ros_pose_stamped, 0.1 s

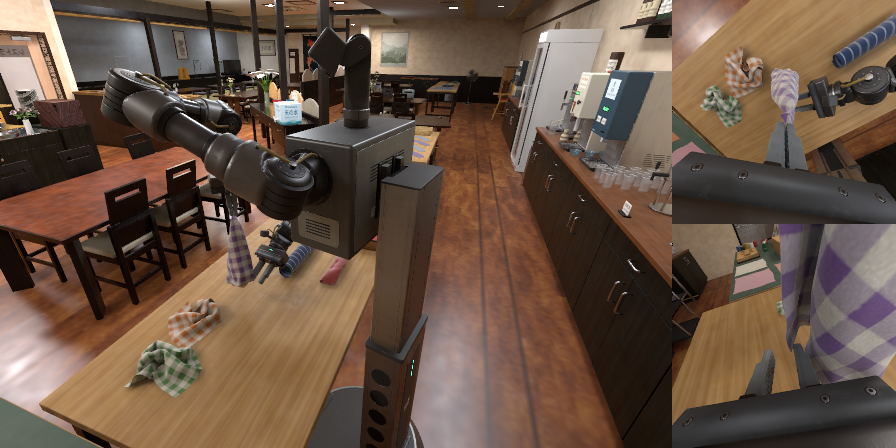R 368 91 152, -5 88 -47, 100 5 0, 27. L 418 111 402, -1 0 -100, -56 -83 0, 2. Base. Camera -363 745 841, 48 -76 -45, -84 -54 0
right_pose: {position: {x: 0.3683, y: 0.0908, z: 0.1523}, orientation: {x: -0.590, y: -0.623, z: -0.354, w: 0.373}}
right_gripper: {position: 0.0271}
left_pose: {position: {x: 0.4179, y: 0.1107, z: 0.4018}, orientation: {x: 0.956, y: -0.293, z: -0.003, w: 0.000}}
left_gripper: {position: 0.0020}
base: {forward: 0.0000, left: 0.0000, turn_left: 0.000}

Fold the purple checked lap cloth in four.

right_pose: {position: {x: 0.3709, y: 0.0921, z: 0.1523}, orientation: {x: -0.590, y: -0.623, z: -0.354, w: 0.372}}
right_gripper: {position: 0.0151}
left_pose: {position: {x: 0.4178, y: 0.1110, z: 0.4019}, orientation: {x: 0.956, y: -0.293, z: -0.003, w: 0.000}}
left_gripper: {position: 0.0000}
